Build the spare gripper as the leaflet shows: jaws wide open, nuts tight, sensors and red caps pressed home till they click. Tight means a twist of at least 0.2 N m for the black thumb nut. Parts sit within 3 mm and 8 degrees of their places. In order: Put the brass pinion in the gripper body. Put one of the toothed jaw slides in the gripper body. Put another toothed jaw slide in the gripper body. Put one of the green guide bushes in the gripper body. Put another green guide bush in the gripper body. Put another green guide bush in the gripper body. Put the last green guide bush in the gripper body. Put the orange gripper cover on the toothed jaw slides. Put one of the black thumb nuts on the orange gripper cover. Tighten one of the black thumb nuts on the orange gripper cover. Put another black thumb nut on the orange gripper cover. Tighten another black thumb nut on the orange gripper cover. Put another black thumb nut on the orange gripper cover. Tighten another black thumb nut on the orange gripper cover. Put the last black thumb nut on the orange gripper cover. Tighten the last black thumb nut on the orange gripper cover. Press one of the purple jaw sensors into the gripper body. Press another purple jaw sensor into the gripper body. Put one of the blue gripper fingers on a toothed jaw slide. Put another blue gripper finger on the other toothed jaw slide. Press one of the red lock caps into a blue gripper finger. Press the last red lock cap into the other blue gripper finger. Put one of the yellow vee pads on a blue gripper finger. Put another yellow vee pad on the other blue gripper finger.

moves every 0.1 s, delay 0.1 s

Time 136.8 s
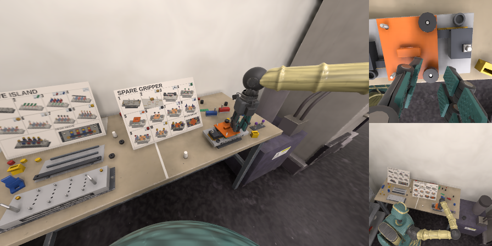C539 R567599366500600500599500515037e655519287

R500500500500459500500
R499502500500471500500
R499507500500485500500
R499513500500496500463
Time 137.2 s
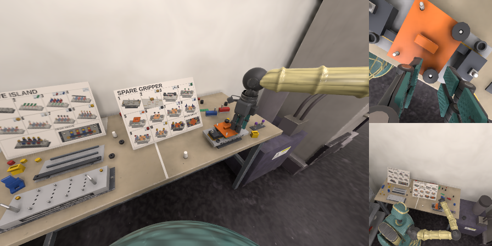C539 R567600366500600500577500564037e657523288

R500510500
hold
hold
hold
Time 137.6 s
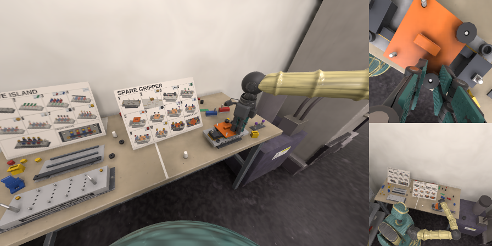C539 R567603366500600500576500565021e657525289

hold
R499500500500512500500
R499500500500525500500e498497500
R499500500500537500500
R499500500500546500500
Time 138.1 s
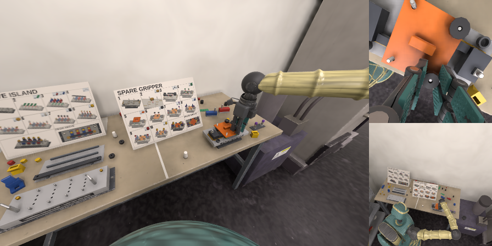C539 R567603366500600500587500550021e657524289

R499500500500550500500e494487497
R499500500500551500500
R499500500500551500500e493486497
R499500500500551500500
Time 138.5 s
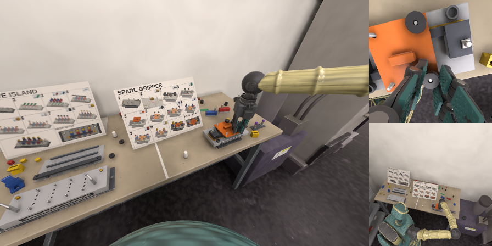C539 R567603366500600500598500478021e654518288

R499500500500552500500e492484497
R499500500500553500500
R499500500500553500500e489481496
R499500500500553500500
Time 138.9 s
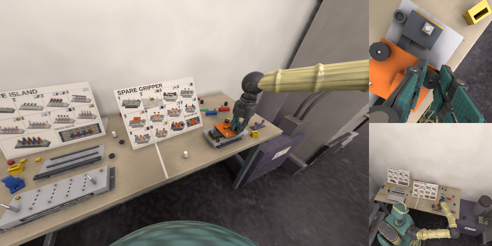C539 R567603366500600500553500415021e650511287

R499500500500554500500e485478496
R499500500500554500500
R499500500500554500500e482476496
R499500500500555499500
